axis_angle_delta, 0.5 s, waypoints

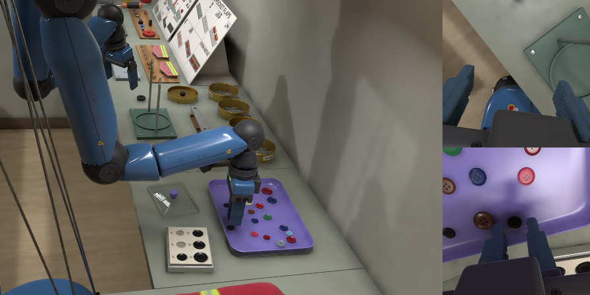R 472 -243 43, -1 -1 -100, -28 -96 1, 26. L 353 408 121, 21 15 -97, 57 -82 0, 94. Base. Camera -87 -1219 870, 39 77 -50, 91 -39 12

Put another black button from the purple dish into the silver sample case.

right position: 0.4 0.2 -1.2; rotation: 0.41 -0.91 0.05 0.3
left position: 0.0 0.0 0.0
base: 0.0 0.0 0.0
